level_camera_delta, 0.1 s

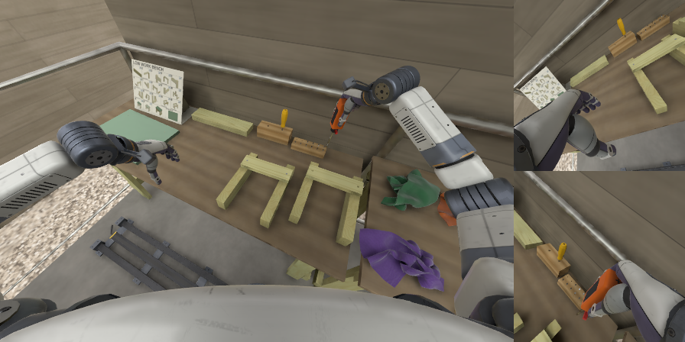R 306 383 560, -15 98 13, 7 -12 99, 39, tips 10 15 128, 20 70 129, 2 68 124, -10 42 58, -22 41 53. L -289 431 345, 0 100 0, -26 0 -97, 81, tips 15 1 124, 21 -95 125, 4 -95 126, -12 -96 122, -28 -97 106. Base. Head 0 52. Camera 684, 0 79 62, 100 0 0

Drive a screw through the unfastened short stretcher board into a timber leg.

R509522548501510500485t501521499i500492499m501485494r500500500l500500500 L500500500500500500501t500500500i500500500m500500500r500501500l500500500 B500500500 E499500
